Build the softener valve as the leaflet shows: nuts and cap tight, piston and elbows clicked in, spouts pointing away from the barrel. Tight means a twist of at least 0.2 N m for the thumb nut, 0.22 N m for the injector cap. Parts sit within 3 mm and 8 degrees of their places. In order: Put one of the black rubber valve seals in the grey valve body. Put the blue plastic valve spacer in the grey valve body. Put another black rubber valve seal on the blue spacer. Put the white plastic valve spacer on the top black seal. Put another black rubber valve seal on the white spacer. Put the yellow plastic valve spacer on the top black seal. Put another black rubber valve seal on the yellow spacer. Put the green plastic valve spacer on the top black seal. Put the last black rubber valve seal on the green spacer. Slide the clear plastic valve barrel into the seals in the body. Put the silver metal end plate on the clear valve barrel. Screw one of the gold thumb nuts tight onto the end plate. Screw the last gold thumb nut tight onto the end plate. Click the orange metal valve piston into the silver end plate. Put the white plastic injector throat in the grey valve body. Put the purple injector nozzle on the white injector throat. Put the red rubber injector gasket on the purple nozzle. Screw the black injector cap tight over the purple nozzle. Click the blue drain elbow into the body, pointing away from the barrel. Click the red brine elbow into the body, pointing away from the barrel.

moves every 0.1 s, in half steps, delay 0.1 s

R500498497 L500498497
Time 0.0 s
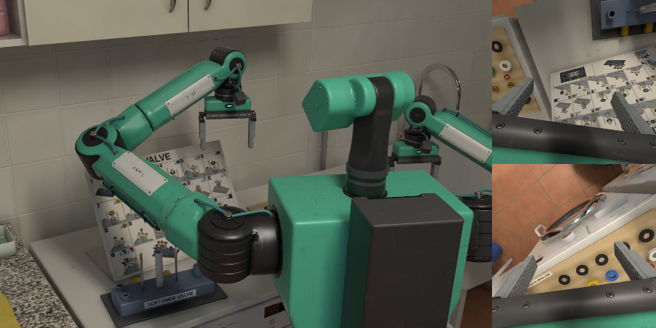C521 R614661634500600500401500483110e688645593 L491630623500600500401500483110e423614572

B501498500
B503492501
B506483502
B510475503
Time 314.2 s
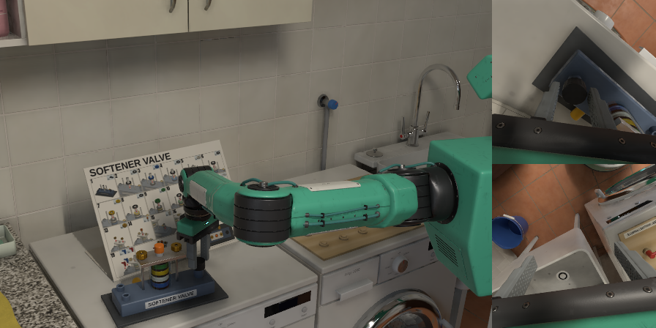C521 R705661691500600500403500475110e785637657 L474692586500600500455500411040e509616501

L501498499501390499500
L501498499500390500500e500496500
L501496499500390500500
L501498499500390500500
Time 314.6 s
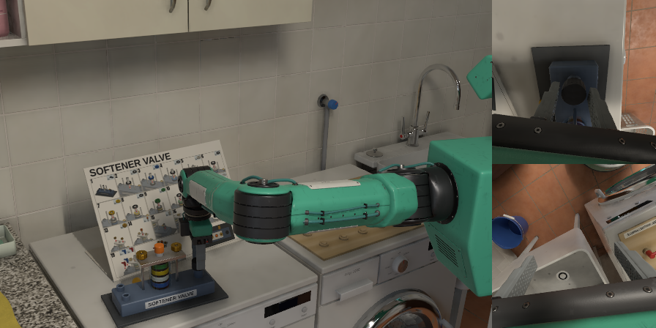C521 R705661691500600500403500475110e785637657 L474692586500600500536500407040e509615501

L501498499500390500500e499494504
L501498499501390499500
L501498499501390499500e500500500
L503498497499390499500
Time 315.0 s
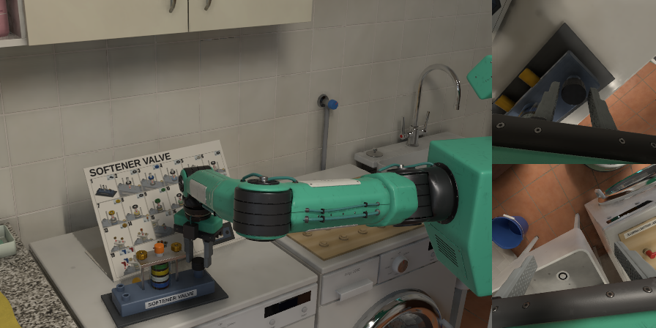C521 R705661691500600500403500475110e785637657 L474692586500600500589500455040e509614502

L503498500499390499500
L501498499500390500500e500496500
L501498499501390499500
L501498499501390499500
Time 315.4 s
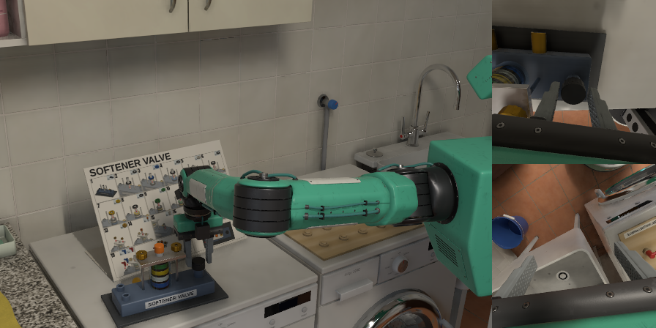C521 R705661691500600500403500475110e785637657 L474692586500600500589500545040e509613502

L501498499500390500500e499496504
L501498499499390499500
L501498499499390499500
L501498499500390500500e499494504
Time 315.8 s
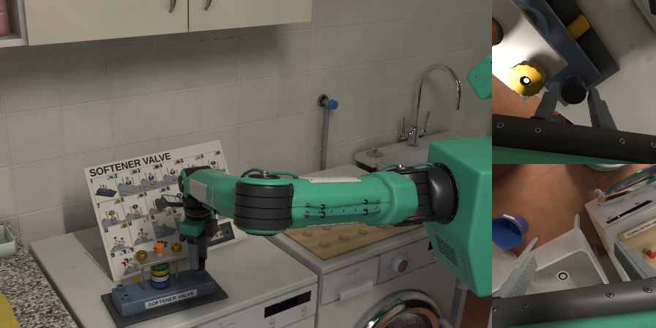C521 R705661691500600500403500475110e785637657 L474692586500600500537500593040e510611503

L503498500500390500500
L501496499501390499500e500498500
L501498499500390497500
L501498499499390499500
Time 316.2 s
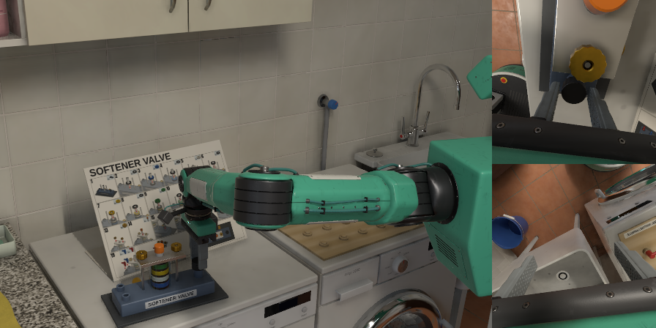C521 R705661691500600500403500475110e785637657 L474692586500600500447500585040e510610503

L501498499499390499500e499494504
L501498499500390500500
L501498499500396500500e499496504
L503498497500436500500
